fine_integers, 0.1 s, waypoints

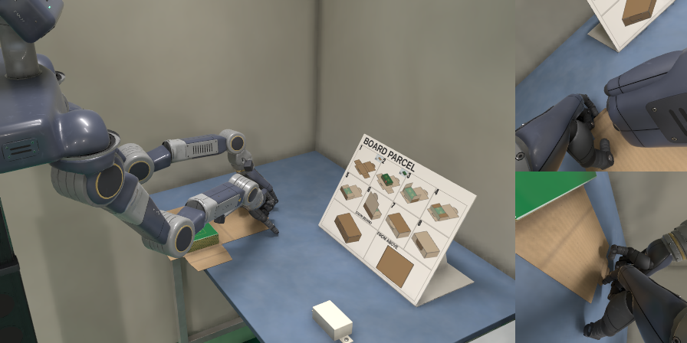R 635 108 16, 55 -16 -82, 21 98 -5, 57, tips 15 -2 124, 13 96 126, 7 43 74, -10 41 66, -21 39 60. L 634 193 10, -28 -5 -96, -94 20 27, 29, tips 16 -17 106, 16 -79 108, 6 -44 74, -10 -40 66, -22 -39 60. Base. Camera -106 -1206 955, 42 78 -45, 87 -48 -2
63520,10768,1552,2420,25226,-1483,5689,1525,-221,12430,1317,9606,12570,657,4328,7404,-991,4055,6584,-2148,3901,5965,63383,19317,985,18340,-22210,-2121,2898,1628,-1739,10643,1572,-7911,10764,621,-4364,7425,-963,-4046,6614,-2162,-3923,5974,0,0,0

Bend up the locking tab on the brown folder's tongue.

63410,10589,998,2398,25300,-1733,5634,1516,-225,12394,1621,9598,12573,658,4326,7481,-1000,3974,6591,-2098,3926,5929,62774,19321,757,18221,-22346,-2242,2690,1677,-1792,10651,1676,-7382,10663,620,-4276,7422,-967,-3958,6577,-2147,-3923,5981,-31,10,2
